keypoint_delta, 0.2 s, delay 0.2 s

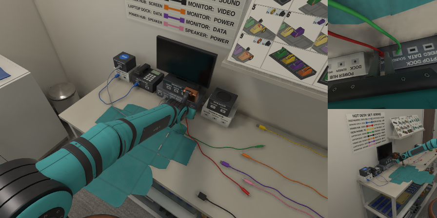R 150 697 649, 42 64 64, -84 0 54, 11. Camera 1555, 2 73 68, 100 -3 0

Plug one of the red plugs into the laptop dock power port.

R507501509491499506509499495
